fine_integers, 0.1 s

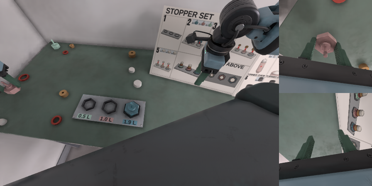R 377 -349 119, 0 0 -100, 78 -63 0, 60. L 641 414 60, 0 0 -100, 12 -99 0, 46. Base. Camera 176 -24 457, 51 -18 -84, -34 -94 0
37682,-34892,11890,-28306,-13537,-18,5995,64129,41365,6028,-31344,-1867,-73,4583,0,0,0

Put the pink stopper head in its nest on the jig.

37660,-34919,11901,-28308,-13537,-19,5995,61630,36979,7191,-31306,-2698,29,3684,0,1,0
